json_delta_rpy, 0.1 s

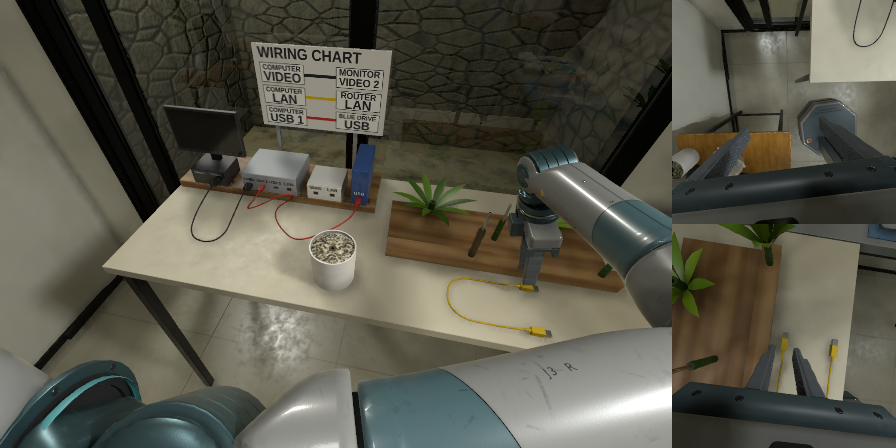R 503 -715 856, -3 -26 -97, -99 13 0, 32. L 403 380 1087, 0 0 -100, 0 -100 0, 128. Base. Camera 46 -344 1397, 72 7 -69, 9 -100 0

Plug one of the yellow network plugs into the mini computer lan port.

{"right": {"position": {"x": -0.4, "y": -1.2, "z": -4.1}}}
